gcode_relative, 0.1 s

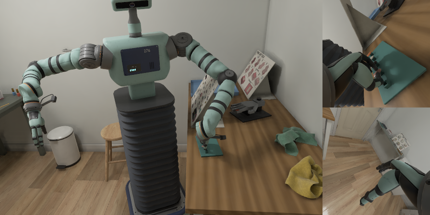R 285 -479 222, 0 0 -100, 100 0 0, 81, tips 13 -10 103, 18 89 104, 3 90 105. L 335 217 19, -6 2 -100, 96 -27 -7, 2, tips 15 -28 89, 16 -48 91, 6 -37 58. Base. Camera 1165 -184 676, -88 21 -42, 27 96 -8

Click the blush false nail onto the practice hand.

T2 G91 G1 X0.0 Y0.0 Z0.0 A0.0 B0.0 C0.0 S0.0
